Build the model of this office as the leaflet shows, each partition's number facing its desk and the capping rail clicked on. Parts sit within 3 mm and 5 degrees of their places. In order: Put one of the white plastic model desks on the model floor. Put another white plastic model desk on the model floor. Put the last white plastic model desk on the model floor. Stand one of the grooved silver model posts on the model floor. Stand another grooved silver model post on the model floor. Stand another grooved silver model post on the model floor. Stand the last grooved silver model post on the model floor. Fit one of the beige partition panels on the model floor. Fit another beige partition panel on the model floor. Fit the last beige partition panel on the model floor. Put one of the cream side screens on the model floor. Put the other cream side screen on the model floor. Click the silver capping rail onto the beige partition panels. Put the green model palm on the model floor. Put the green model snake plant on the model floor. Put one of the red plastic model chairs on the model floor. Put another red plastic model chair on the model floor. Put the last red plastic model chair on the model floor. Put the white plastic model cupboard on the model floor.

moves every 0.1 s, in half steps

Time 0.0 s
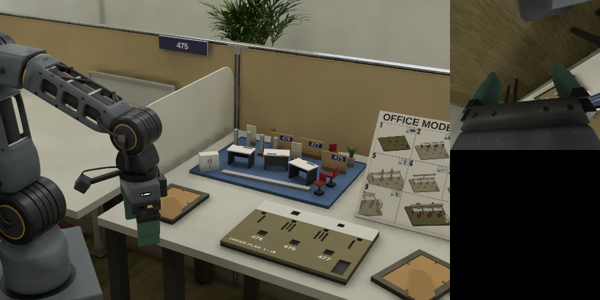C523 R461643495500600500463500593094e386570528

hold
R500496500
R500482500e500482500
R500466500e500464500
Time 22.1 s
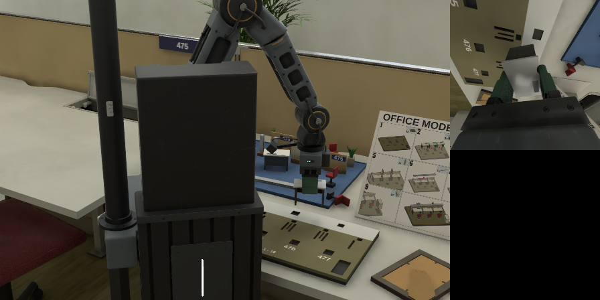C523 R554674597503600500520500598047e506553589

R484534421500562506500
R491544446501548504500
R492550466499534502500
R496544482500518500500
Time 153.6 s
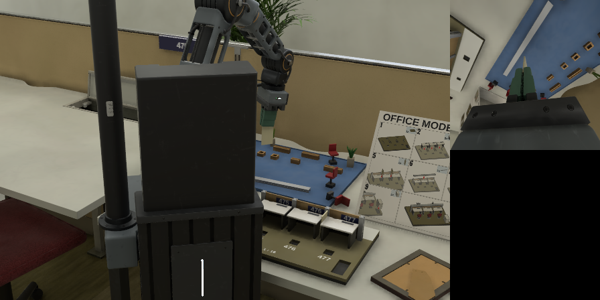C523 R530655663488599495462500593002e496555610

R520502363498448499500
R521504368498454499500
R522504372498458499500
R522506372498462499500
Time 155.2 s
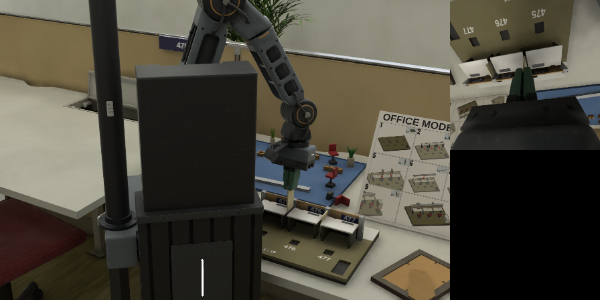C523 R540669592494599488414501550002e496550587

hold
hold
R502502501
R501506503
R501510503
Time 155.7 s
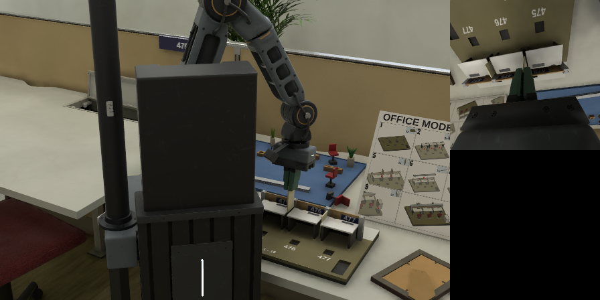C523 R541670592494599488414501550002e497550587

R500510500
R501510498
R501510498
R500510500
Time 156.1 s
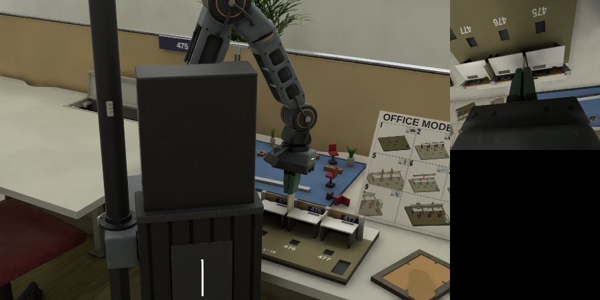C523 R541672592494599488414501550002e499551588

R500510500
R500510500
R500510500
R500510500
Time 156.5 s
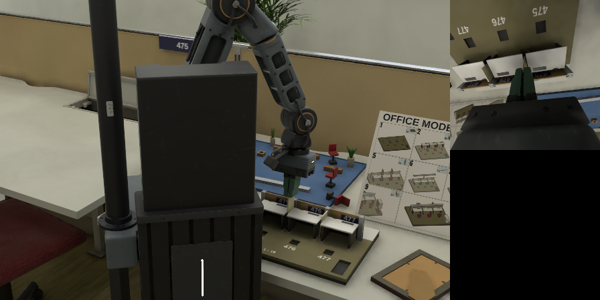C523 R541674592494599488414501550002e502552588

R498512499
R498512499
R500510500
R499510502
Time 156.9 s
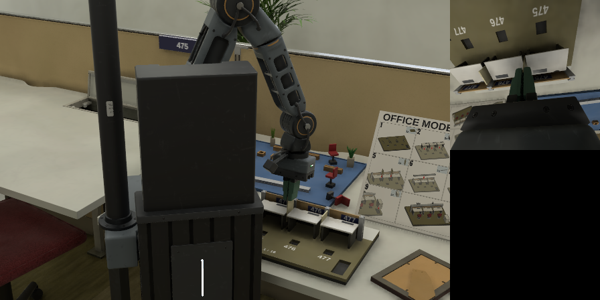C523 R541677592494599488414501550002e504553589

R500512500
R500510500
R500508500
R499510502
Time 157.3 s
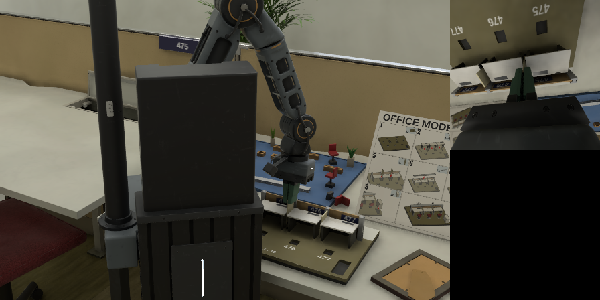C523 R540679592494599488414501550002e506554589

R499512502
R500512500
R501512498
R501512498
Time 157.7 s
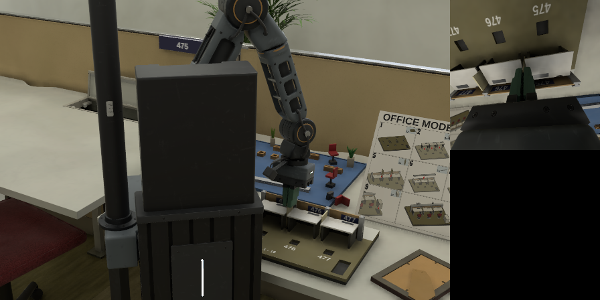C523 R540682592494599488414501550002e509555590

R500512500
R502510501
R500510500
R500510500
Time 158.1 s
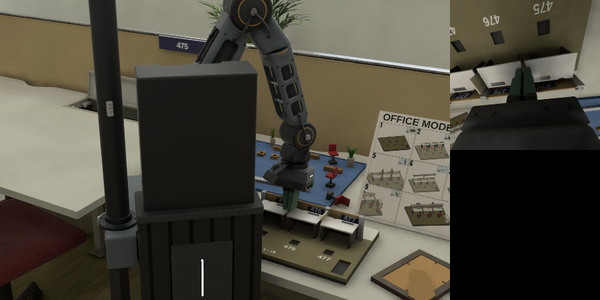C523 R541684592494599488414501550002e511556590

R500508500
R500500500
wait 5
R500500500500500500529
hold
hold
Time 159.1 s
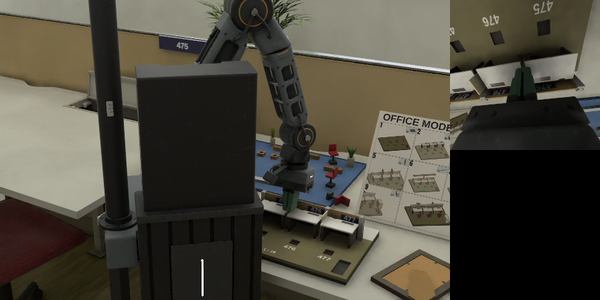C523 R541684592494599488414501550002e512556591

hold
hold
hold
hold
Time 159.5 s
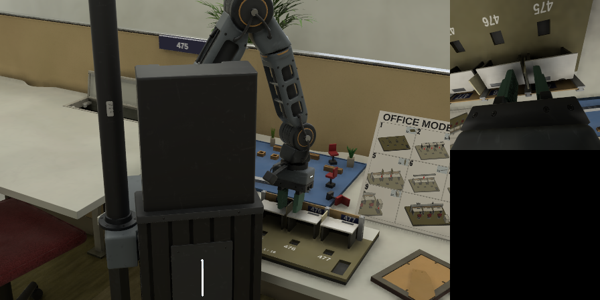C523 R541684592494599488414501550031e512556591

R500490500
R497474501
R496460507500496500500
R495452515500492500500
